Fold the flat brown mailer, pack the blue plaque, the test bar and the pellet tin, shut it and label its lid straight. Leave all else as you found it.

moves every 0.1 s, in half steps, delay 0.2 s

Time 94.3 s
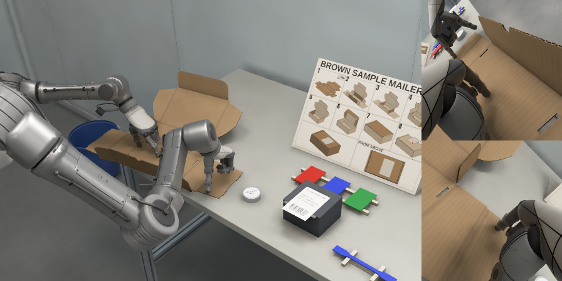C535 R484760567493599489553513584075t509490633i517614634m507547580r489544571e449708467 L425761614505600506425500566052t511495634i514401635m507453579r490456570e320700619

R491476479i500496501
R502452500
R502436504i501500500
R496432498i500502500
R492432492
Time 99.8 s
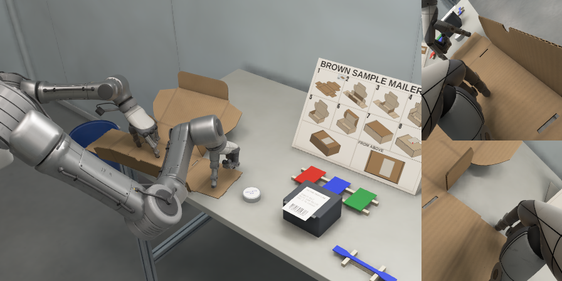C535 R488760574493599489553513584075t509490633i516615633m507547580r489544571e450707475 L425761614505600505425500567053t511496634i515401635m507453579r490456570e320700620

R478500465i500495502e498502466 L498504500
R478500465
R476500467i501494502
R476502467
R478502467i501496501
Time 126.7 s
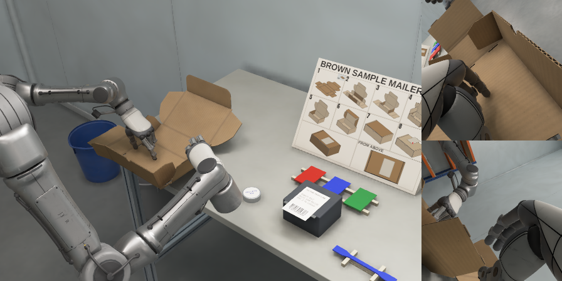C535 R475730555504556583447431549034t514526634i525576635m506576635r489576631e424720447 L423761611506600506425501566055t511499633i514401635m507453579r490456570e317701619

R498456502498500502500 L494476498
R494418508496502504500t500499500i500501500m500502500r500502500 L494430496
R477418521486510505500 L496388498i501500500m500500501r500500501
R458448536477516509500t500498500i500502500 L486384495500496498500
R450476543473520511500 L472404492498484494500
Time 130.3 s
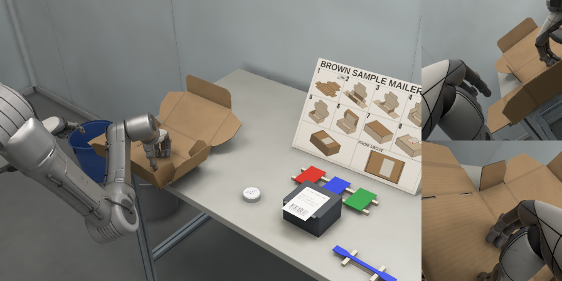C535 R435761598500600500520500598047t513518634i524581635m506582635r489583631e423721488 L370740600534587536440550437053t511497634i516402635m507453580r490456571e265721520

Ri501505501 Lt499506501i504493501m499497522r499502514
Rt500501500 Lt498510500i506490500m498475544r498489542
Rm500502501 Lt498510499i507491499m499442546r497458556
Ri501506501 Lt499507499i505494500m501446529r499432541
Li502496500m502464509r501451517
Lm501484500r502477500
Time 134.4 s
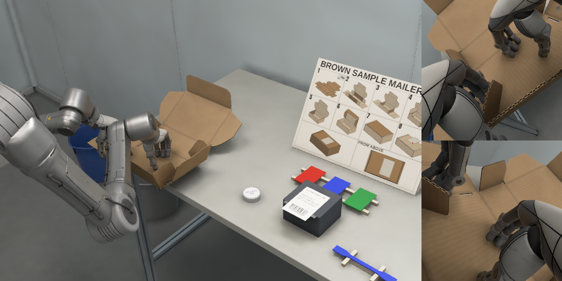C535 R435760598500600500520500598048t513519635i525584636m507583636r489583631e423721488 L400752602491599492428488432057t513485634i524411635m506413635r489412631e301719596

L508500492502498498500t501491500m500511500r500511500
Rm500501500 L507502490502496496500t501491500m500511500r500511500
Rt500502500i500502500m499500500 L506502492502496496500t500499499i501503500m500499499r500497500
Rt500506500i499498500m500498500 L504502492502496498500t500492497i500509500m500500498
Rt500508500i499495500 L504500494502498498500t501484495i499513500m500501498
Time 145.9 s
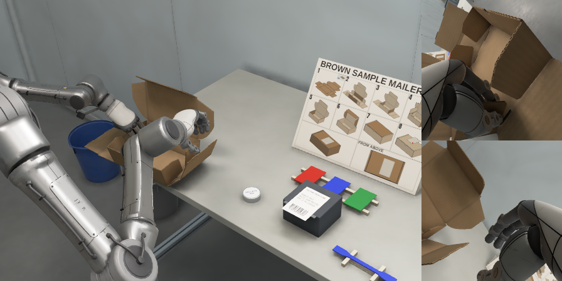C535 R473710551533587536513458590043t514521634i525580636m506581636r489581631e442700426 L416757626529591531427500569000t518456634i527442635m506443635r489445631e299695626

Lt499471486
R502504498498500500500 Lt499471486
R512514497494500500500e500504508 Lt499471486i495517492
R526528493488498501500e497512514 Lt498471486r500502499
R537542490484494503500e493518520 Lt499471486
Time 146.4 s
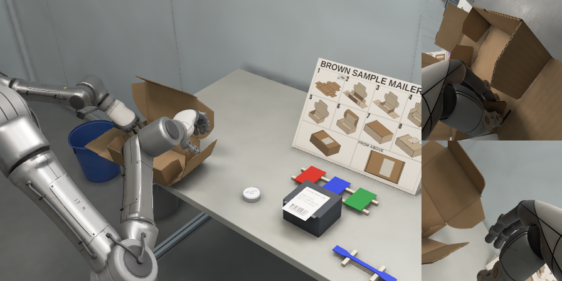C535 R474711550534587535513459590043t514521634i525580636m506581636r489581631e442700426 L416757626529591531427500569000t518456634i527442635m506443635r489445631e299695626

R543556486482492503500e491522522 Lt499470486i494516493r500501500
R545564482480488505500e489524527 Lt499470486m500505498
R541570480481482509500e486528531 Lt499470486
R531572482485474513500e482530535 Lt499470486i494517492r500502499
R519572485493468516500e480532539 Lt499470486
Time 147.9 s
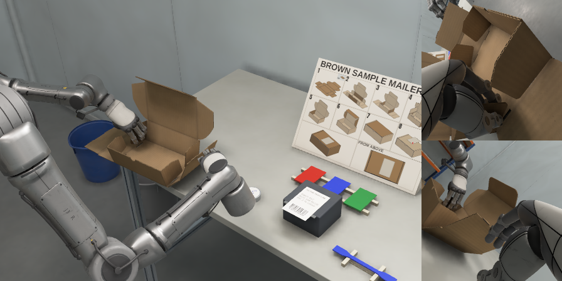C535 R481739551493570571461432562043t514521634i525580636m506581636r489581631e428719449 L416757626529591531427500569000t517457634i529444635m506444635r489445631e299695626

R502476502534502496500e495506518 Lt500469485
R500484500522502497500 Lt500468485i491514492r500504499
R500492500 Lt500468485i492515492
Lt500469485i495517491m500505498r500504498
Lt500470486i503519492r500505498
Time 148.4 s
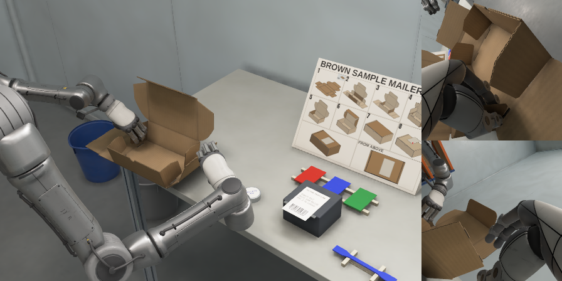C535 R481732553496544590458418539043t514521634i525580636m506581636r489581631e424722454 L416757626529591530428500569000t517457634i521443635m506443635r489443632e299695626

R498498500 Lt500470486i501519491r500504499
Lt500470486r500503499
Lt499471486r500504498
R502504506t500501500i500499500m500498500r500499500 Lt499471486
R509522523500496500500 Lt499471486
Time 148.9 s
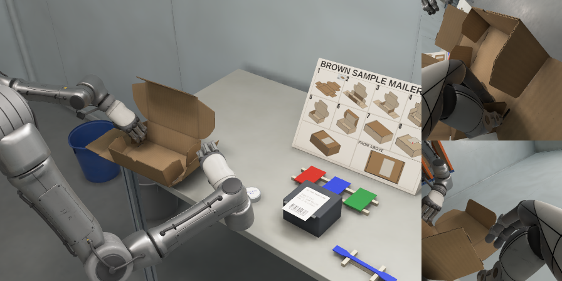C535 R482732553496544590458418539043t514521634i525580636m506581636r489581631e424722455 L416757626529591530428500569000t517456634i520443635m506443635r489444632e299695626

R518540537502492500500t500502500r500498500 Lt499471486
R526548543502492500500i500499500m500499500r500498500 Lt498471486
R526550543500494500500i500498500r500498500 Lt498471486
R524548543498494500500t500502500m500498500r500498500 Lt498471486
R516538545498494500500t500503500i500497500m500497500r500498500 Lt498471486
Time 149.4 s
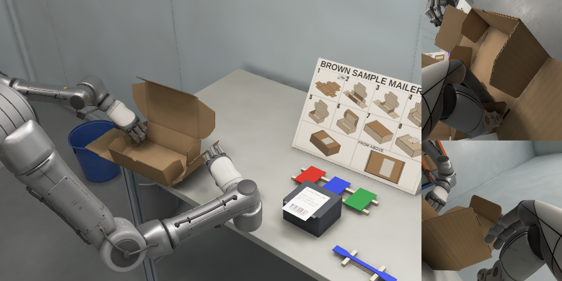C535 R486741560491543590457417535039t514523635i525579636m506578636r489579631e431720464 L416757626529591530428500569000t517456634i520443635m506443635r488445631e299695626

R494514542498494500500t501506499i500496499m500498499 Lt498471486
R472492539496498498500t500501500i500499500m500499500 Lt497471486
R462474532496500496500 Lt497471486r500503499
R462466528496500494500t500499500m500499500r500499500 Lt497471486i500520490
R463466526494500494500 Lt497471486
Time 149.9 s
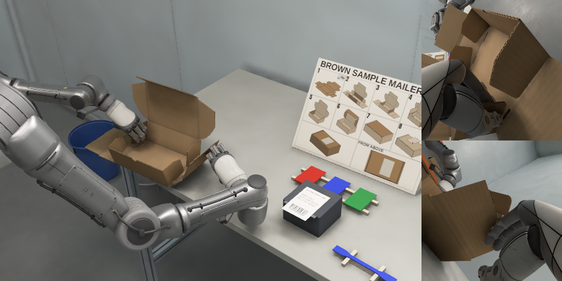C535 R485746571488544589455418534033t515527634i525575636m506576635r489577631e437715476 L416757626529591530428500569000t517456634i520443635m506443635r488445631e299695626

R463466526494500492500m501500500 Lt496471486i499519491
R461468526496500492500m500501500e481510489 Lt496471486i497516493
R461470526496500494500t500498500i500501499m500502500r500502500 Lt496470486
R461474526496500494500i500502499 Lt496470486r500504498
R458476530496500494500i500503500r500502500 Lt496470486i495515493
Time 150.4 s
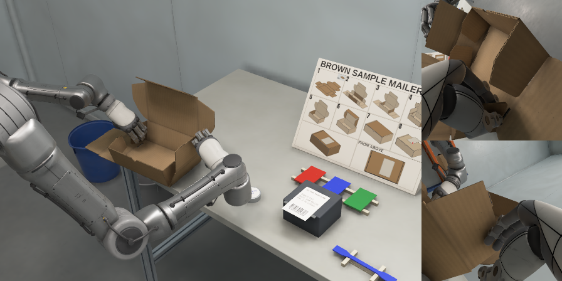C535 R476738578491549587450423538033t515526634i525575636m507576635r489576631e430720473 L416757626529591530428500569000t517457634i526443635m506443635r488444632e299695626

R456482530496500494500t500497500i500505500m500503500r500503500 Lt496470486i494514493
R461486526496502494500i500505500r500502500 L498506498502500500500t496470486
R475492517 L496512496506500496500t496470486i495515493
R490498505500500498500t500498500i500504500m500502500r500502500 L492518494512500493500t496471486i496517492
R496508502500500498500t499496500i500507500m500504500r500505500 L490522491515500489500t496471486
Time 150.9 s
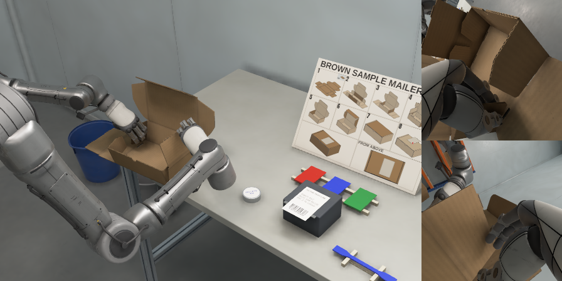C535 R466733585494553585446427542041t514522634i525580635m507579635r489580631e425722472 L416757626529590531428500569000t517456634i525443635m506443635r488444631e299696625

R496514502t500498500i500505501m500502500r500503500 L491524489513500491500t496471486r501503499
R494516504500500498500t499495500i500507501m500504500r500504500 L494520494508500494500t496471486i497518491
R494514504500502498500t499494500i500507500m500506500r500505500 L496516498t496471486
Ri500506500r500505500 L496514500t496472486i499520490
Lt495472486i502522489
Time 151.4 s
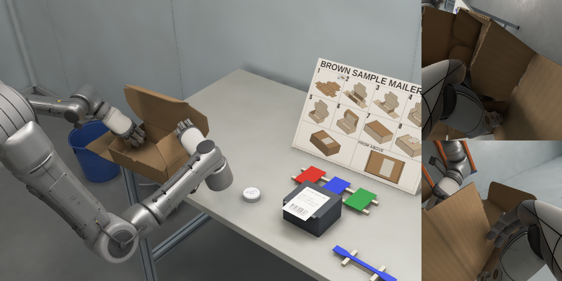C535 R465736586495553585445428541052t513518634i524588636m507584635r489585631e424723473 L415760625536584540428498569000t518456633i519443635m506443635r489445631e295702620

Ri501501500 Lt495472486i500521490
Lt495471486i497516492
Ri501499500 Lt495471486
R496502502500500498500t500498500i501501500m500502500r500502500 Lt495471486
R492508506i501500500 Lt495471486i499518491
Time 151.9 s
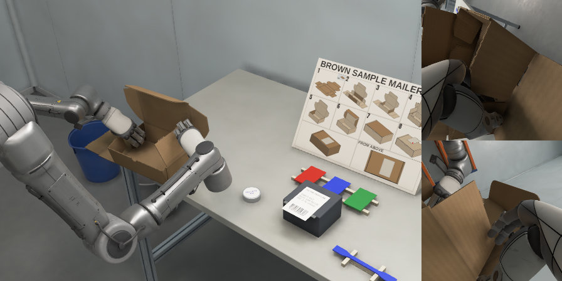C535 R465737586496553585445428542060t513514634i525592635m507588635r489589631e423723473 L415760625537584540428499569000t517456633i522443635m506444635r489445631e294702619

R489516509500500496500t500497500i501501500m500503500r500503500 Lt495471486i499519491
R487518511498502494500 Lt494471486
R485520511498502492500t500501500i500498500m500499500r500499500 L494514500t494471486i497516493
R483522511495504488500t500504500i499498500r500499500 Lt494471486i496514493
R481526513491504483500t501511499i499494500m500497499r500495500 Lt494471486
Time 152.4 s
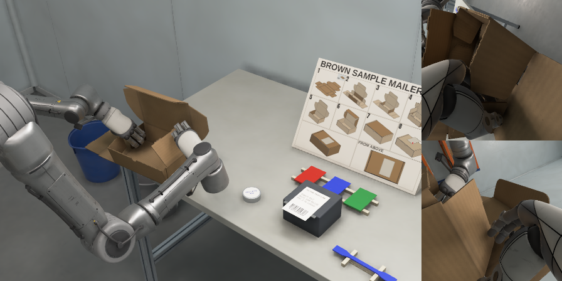C535 R463740588498553585443430542065t512511634i526593635m507591635r489592631e421724474 L415760625537584540428499569000t517457633i526444635m506444635r489445631e294702619

R479526513485502475500t501521497i499488499m500494499 Lt494471486i497515493r500504498
R481522513482502469500t501520497i500486499m500493499r500495500 Lt494471486i497516493
R487520509480504467500t501522495i500483498m500491499r500495500 Lt494471486i497515493
R488520507482502471500t500517496i500488499m500495499 Lt494471486r500503499
R488516505489500483500t500514497 Lt494471486m500504498
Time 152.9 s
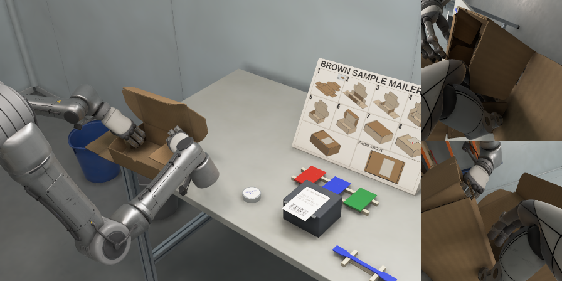C535 R460746591514561578431450552041t515526633i524585635m507582634r489585631e418725473 L415760625536584540428498569000t517457633i524444634m506444635r489445631e294702620

Rt500510498i500494499m500501500 Lt494471486
Rt499504500i500498500m500502501 Lt494471486
Rt499500500i501501500m500503501 Lt494471486
R492510504498500500500t499500500i501501500 Lt494471486
R496514502494500494500t500502499m500499499 Lt494471486
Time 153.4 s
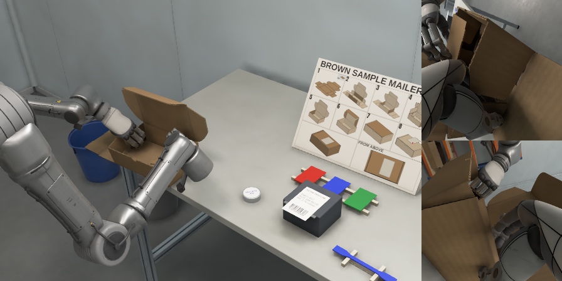C535 R459747591519564575427459554039t515526633i523581635m507581634r489583631e418725472 L415760625536584540428498569000t517457633i524444634m507444635r489445631e294702620

R498516500493500488500t499498501i501501501m500499501r500498500 Lt494471486
R498518498489500483500t500501501i501499501m500501501r500496500 Lt494471486
R498516498489500483500t500506500i501494500m500500501 Lt494471486
R500512498t500506499i501494500 Lt494471486
Rt500504499i502494500 Lt493471486
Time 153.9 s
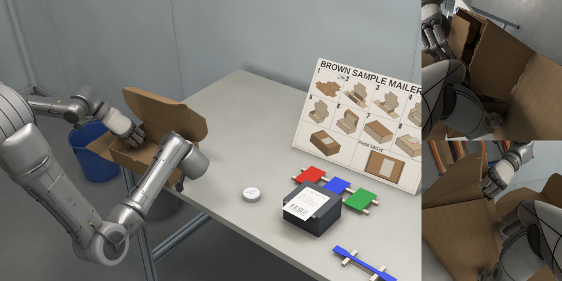C535 R459750591525566571424468556045t514523634i523586635m507582635r489580631e418725472 L415760625537584540428498569000t517457633i524444635m507444635r489445631e294702620

Rt500504500 Lt493471486
R502512500t500504500 Lt493471486
R502514500494502496500t499503500 Lt493471486r500504498
R502518498491502487500t499503499 Lt493471486
R502520498489502483500t499503499 Lt493471486
R502522498t500503499 Lt493471486
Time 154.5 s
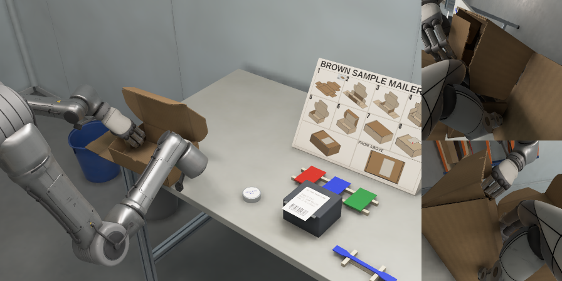C535 R459750591528566570423472557043t514525634i522587635m507582635r489579631e418725472 L415760625537584540428498569000t517457633i524444635m507444635r489445631e295702620

Rt500502500 Lt493471486
R502520500494500496500t500502500 Lt493471486
Rt500502500 Lt493471486
Rt500502499 Lt493471486
Rt500502499 Lt493471486
R502518500496500500500t500501500i501495500 Lt493471486
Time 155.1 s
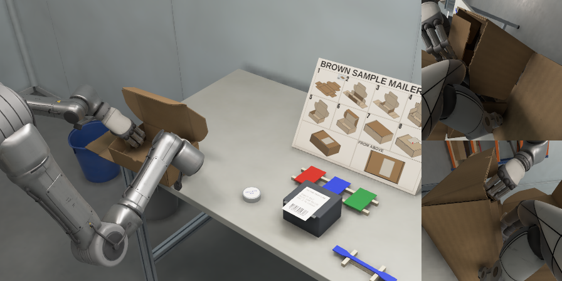C535 R459750590531566569422477558043t515526634i521588635m506582635r489579631e418725471 L415760625537584540428498569000t517457633i524444635m507444635r489445631e295702620

R502512500501500512500i501499500 Lt493471486
R502504500509500523500t500499500i500501500m500501500r500501500 Lt493471486
R502494500512498529500t500499500i500502500m500501500r500502500 Lt492471486
R504484500516498531500t500501500i500501500r500501500 Lt492471487r500503499
R506478498518498531500t500501500 L496514500t492471487
R504480492515502527500t500499500i500502500m500503500r500503500 L496516500t492471487
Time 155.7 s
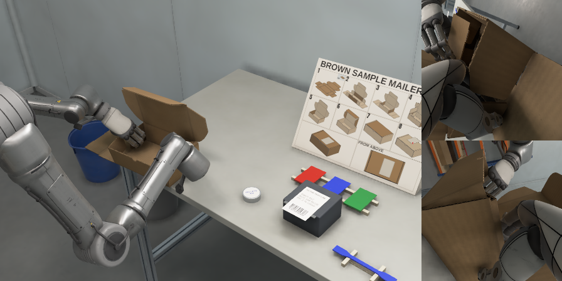C535 R459750591522565573426463555046t514524634i520590635m506583635r489580631e419725471 L415760625536584540428498569000t517457633i524444634m507444635r489445631e294702620

R491488481501512516500t499493500i501506500m500506500r500508500 Lt492471486
R477496473490522507500t499494500i502503501m500502500r500505500e447518471 Lt492471486
R470496468484524503500t499492500i503505501m501503500r500507500e440520467 Lt504469486i497515493m499507496r500504498
R470494468486524503500t499496500i503502500r500504500e448514465 Lt504469486
R470496466488522505500t499495500i503504500m500504500r500505500e454510465 Lt504469486
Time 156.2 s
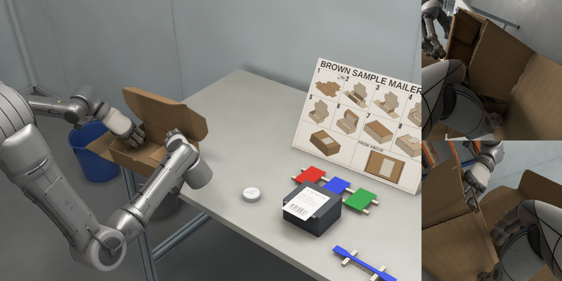C535 R458746588515564575438447558058t513517634i521595635m506588635r489586631e414726468 L415760625537584540428498569000t517457633i524444634m507444635r489445631e294702620

R472496464487520509500t499496500i502503500m500504500r500503500e462506464 L498514500t504469486i498516493
R472498462487518511500t499496500i501503500r500503500e470504462 Lt503469486
R472500464487516511500t499496500i500502500m500503500r500503500e474502465 Lt503470485
R472500464485516513500r500503500e474500471 Lt503471486i502519491m500508496
R476498471487516511500m500502500e477500477 Lt502471486r500503499
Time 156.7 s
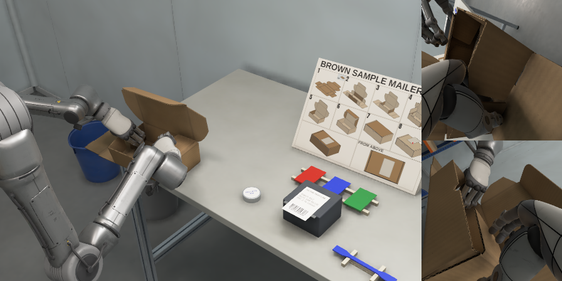C535 R450746578524574563454452575070t512510634i525601635m507592635r489592631e403729459 L415760625537584540428498569000t518456634i519443635m506443634r488445631e295702620

R485498483492510508500 Lt502471486i501518492
Lt503470485i497517492
Lt504470485r501504498
Ri500499500 Lt504470485
Lt504470485
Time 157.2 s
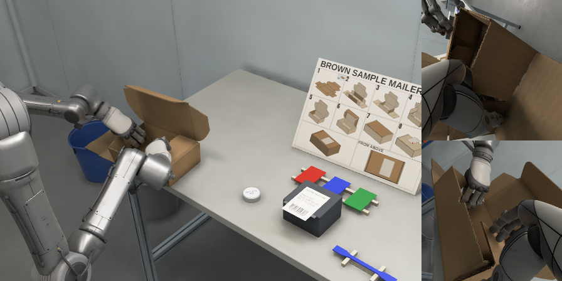C535 R446746572523581554466455583075t512508634i525603635m507594635r489595631e398729454 L415759625537584540428499569000t517456634i524443635m506444634r488445631e295702620

Lt504470485r500503499
R496500498500504500500t500499500i500497500m500501500r500501500 Lt504470485
R488502495500518500500i500495500e460504496 Lt504470485
R480502493502532500500i500495500e430504496 Lt504470485r500504498
R478500493504538500500t500501500i500499500m500499500e410504503 Lt504470485
